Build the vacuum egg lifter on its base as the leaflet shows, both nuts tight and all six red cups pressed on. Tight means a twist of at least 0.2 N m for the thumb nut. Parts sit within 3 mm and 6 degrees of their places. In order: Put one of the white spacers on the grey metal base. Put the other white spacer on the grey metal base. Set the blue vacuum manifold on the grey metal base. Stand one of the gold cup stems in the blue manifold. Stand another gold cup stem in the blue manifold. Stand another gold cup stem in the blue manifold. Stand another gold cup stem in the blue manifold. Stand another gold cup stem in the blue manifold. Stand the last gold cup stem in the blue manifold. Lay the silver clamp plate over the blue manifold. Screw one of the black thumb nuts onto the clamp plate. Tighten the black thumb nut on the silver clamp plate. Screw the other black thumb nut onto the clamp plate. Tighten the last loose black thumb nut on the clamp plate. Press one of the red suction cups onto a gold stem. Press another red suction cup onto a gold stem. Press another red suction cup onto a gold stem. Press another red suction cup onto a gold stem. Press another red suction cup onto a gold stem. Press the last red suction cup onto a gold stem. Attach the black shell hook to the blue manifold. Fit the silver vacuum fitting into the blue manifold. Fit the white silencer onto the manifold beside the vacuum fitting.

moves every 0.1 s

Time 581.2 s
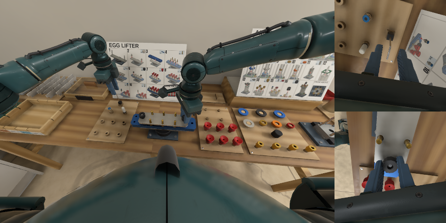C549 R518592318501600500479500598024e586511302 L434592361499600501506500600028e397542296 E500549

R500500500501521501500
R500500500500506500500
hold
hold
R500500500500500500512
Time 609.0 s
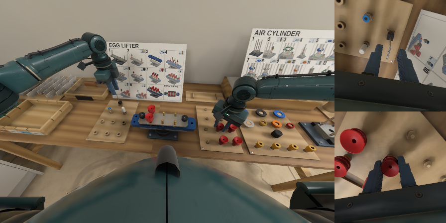C549 R559609319500600499426500567026e619528281 L434592361499600501506500600028e397542296 E500549

hold
hold
hold
R500491500500500500495
R500480500e499488497
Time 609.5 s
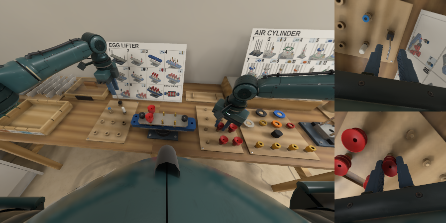C549 R559607319500600499426500567023e619527281 L434592361499600500506500600028e396542296 E500549

R499465500e502484493
R498456500e502484492
R495452500e498482495
R487455501
R471472504
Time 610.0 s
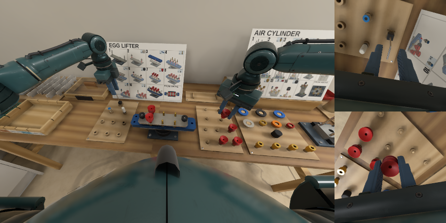C549 R555585319500600500426500567028e619518278 L434592361499600501506500600028e396542296 E500549

R455489506
R447498506
R446500506e459489533
R447500506e456490530
R447500506e454493527
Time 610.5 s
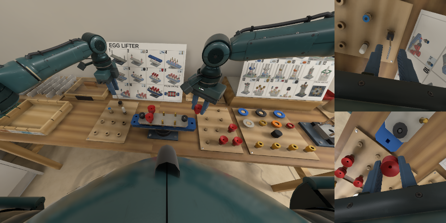C549 R527583322500600499426501567029e598512295 L434592361499600501506499600028e396542296 E500549

R446501506501500500500
R447500506
R448500506
R452501506
R465502505
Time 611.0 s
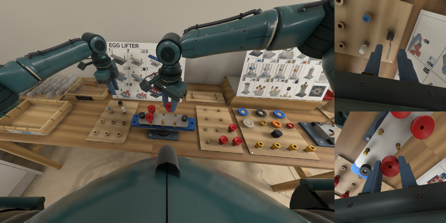C549 R500584325501600500426501567029e573512306 L434592361499600501506500600028e397542296 E500549

R478504503e479501504
R490503501
R497501501
hold
hold
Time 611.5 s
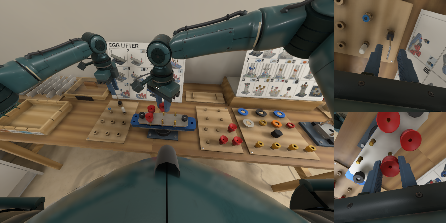C549 R496585326500600500426500567029e567512307 L434592361499600501506500600028e396542296 E500549

R500502500
R500505500501500500500
R500507500
R501507500
R501507500
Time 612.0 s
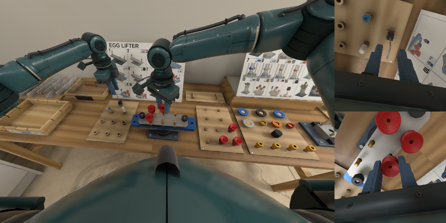C549 R496587326500600501426500567029e567513308 L434592361499600501506499600028e396542296 E500549

R500509500
R500509500
hold
hold
R500500500500500501500
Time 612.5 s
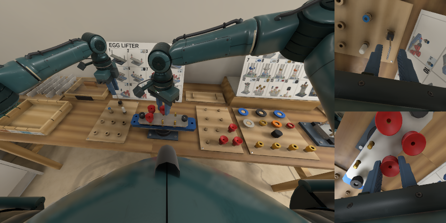C549 R496589326501600501426500567029e567514308 L434592361499600501506500600028e396542296 E500549

hold
hold
R499505500
R499510500
R500511500
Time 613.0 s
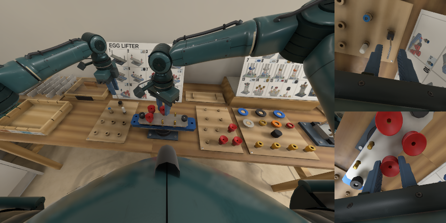C549 R496589326500600501426499567029e567515309 L434592361499600501506499600028e396542297 E500549

hold
R500504500
R499498500
R499497500
hold
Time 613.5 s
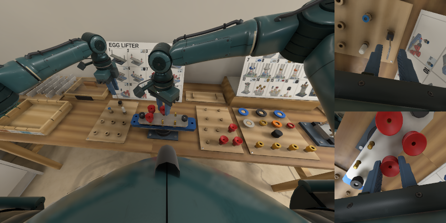C549 R497589325501600500426500567029e567515308 L434592361499600500506500600028e396542296 E500549

hold
hold
R499498500500500501514
R499499500
hold
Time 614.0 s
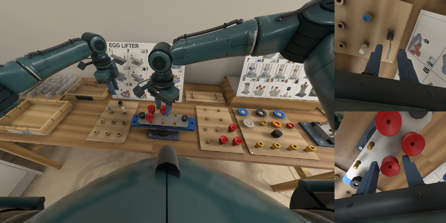C549 R496589325500600501426499567043e567515308 L434592361499600501506499600028e397542296 E500549

hold
hold
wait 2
R501490500
R505481499
R520481493500501500500e520485491
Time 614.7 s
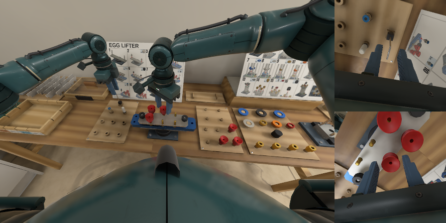C549 R497585325500600501426499567043e569513307 L434592361499600501506500600028e397542296 E500549

R536487486500503500500
R545493482500503500500
R549497481499503499500
R550500481499503499500
R551501481499503500500e549500473
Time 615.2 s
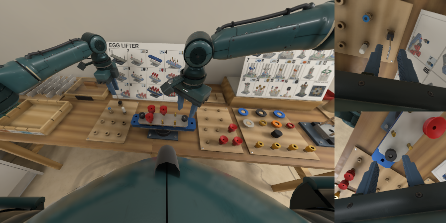C549 R520581316500600501430500571043e592509298 L434592361499600500506500600028e397542296 E500549

R551500481499503500500
R551500481499503499500
R551501481499504499500
R550502481
R546509482500503499500
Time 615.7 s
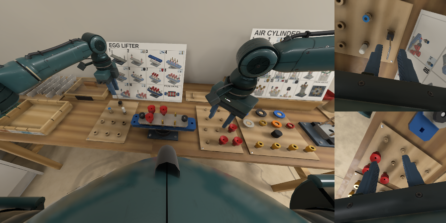C549 R547581306499600500434500575043e617514279 L434592361499600500506500600028e396542296 E500549

R538520485
R523534492499501499500e514518485
R509543498e502512502
R501537500e499510508
R500526500
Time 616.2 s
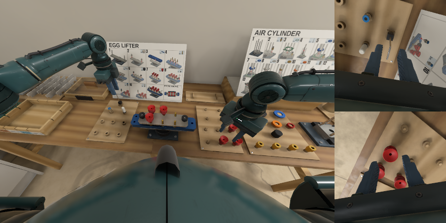C549 R558598302500600499435501576043e624523272 L434592361499600500506500600028e397542296 E500549

R500513500
hold
R500500500
R500500500
R500502500
R500508500
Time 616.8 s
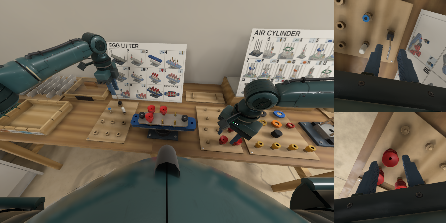C549 R558602302500600499435501576043e624525274 L434592361499600501506500600028e396542296 E500549

R500515500
R500518500
R500517500e502514502
R500510500
hold
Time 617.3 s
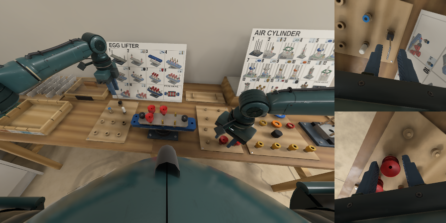C549 R558609302500600499435501576043e623530275 L434592361499600500506500600028e396542296 E500549

R500500500
R500500500500501500475
hold
hold
hold
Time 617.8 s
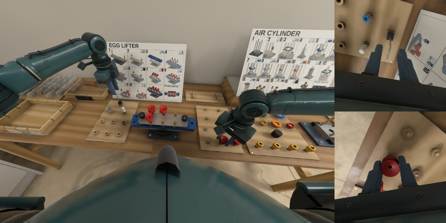C549 R558609302500600499436501577027e623530275 L434592361499600501506500600028e396542296 E500549

hold
hold
hold
hold
R500490500500500500495
R500479500
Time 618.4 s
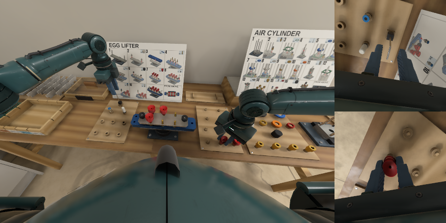C549 R558608302500600499436501577022e624529275 L434592361499600500506500600028e396542296 E500549

R500465500
R499454500
R496449500500500500500e500480493
R489451502e494478502
R472468506e481477522
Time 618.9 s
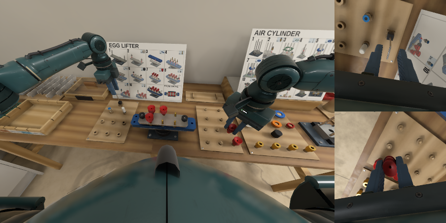C549 R556585303500600500436500577021e624521272 L434592361499600501506499600028e396542296 E500549

R455486510e466477540
R446497511e456480546
R444500511e453484543
R445501511e452488537
R445501511501500501500
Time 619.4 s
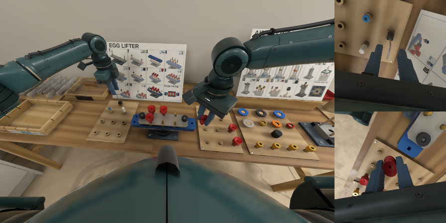C549 R529581308501600499436501577021e601511293 L434592361499600501506499600028e396542296 E500549

R445501511
R446500512
R446500511
R450501510e452499514
R465507508
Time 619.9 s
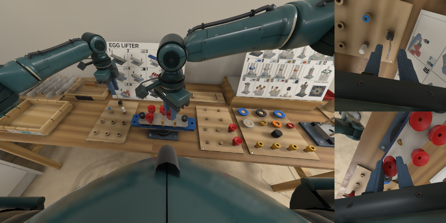C549 R501581313501600500436501577021e573510305 L434592361499600501506500600028e397541296 E500549

R481512505
R493509503
R498503501
hold
hold
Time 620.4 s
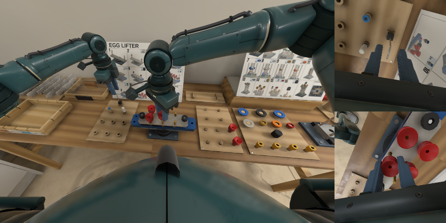C549 R495584315500600500436500577026e568511307 L434592361499600501506499600028e397541296 E500549

R500503500500500501500
R500506500
R500508500499500501500
R500507500
R500507500
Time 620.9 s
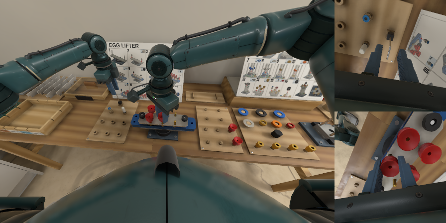C549 R495587315499600499436500577028e569513308 L434592361499600501506499600028e396542296 E500549

R500509500
R500509500
hold
hold
R500506500
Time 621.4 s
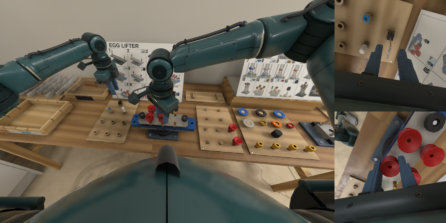C549 R495589315499600499436500577029e568514308 L434592361499600501506499600028e396542296 E500549

R500510500
R500511500
hold
R500505500
R500499500
R500497500
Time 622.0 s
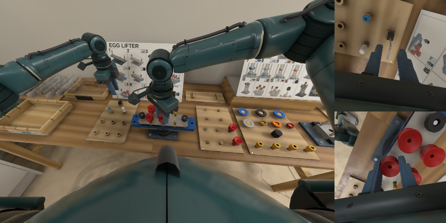C549 R496589315499600499436500577029e568514308 L434592361499600500506500600028e396542296 E500549

hold
hold
hold
R500498500500500500514
R500499500
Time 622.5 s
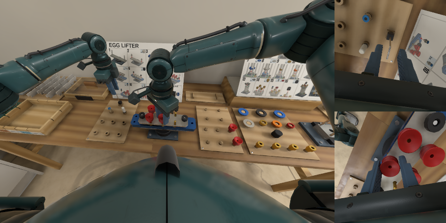C549 R495589315499600499436500577036e568514308 L434592361499600501506499600028e396541296 E500549

hold
R500501500
hold
hold
hold
R501490500
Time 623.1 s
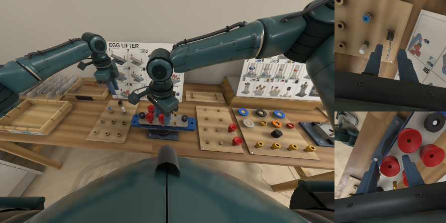C549 R496589315499600499436500577043e568514308 L434592361499600501506500600028e397542296 E500549

R505481500
R520480501501503500500e521487491
R538486501500506500500e536489487
R549493502500507500500
R553498502500507499500
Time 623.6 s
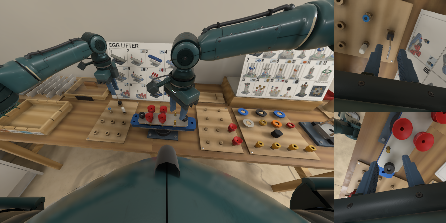C549 R512581315499600500442499582043e583510303 L434592361499600501506500600028e396541296 E500549

R554500501499508499500
R554500501499508500500
R555500502500508500500e545505471
R554501502500508499500e541505469
R553500502500508499500e538509468
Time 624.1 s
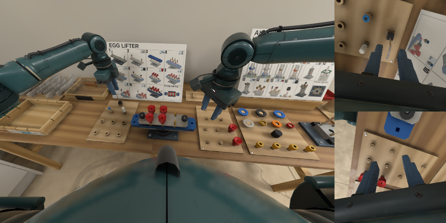C549 R541581316499600500455500589043e608513289 L434592361499600501506500600028e396542296 E500549

R554500502500508499500e536513466
R555500502500508499500e533514464
R554501501499507499500e529515464
R549509501499507499500e523516469
R541520502500506499500
